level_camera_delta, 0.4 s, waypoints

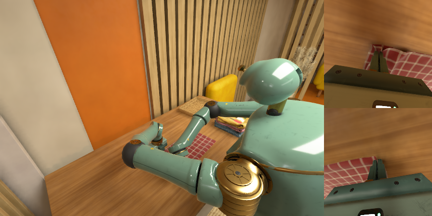R 24 703 507, -7 99 15, -74 5 -67, 2. L -64 703 633, 2 100 -2, 73 0 68, 2. Base. Camera 1477, -3 50 87, 100 6 0

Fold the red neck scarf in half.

R502500502499500500498 L502499501499500500498 B500500500
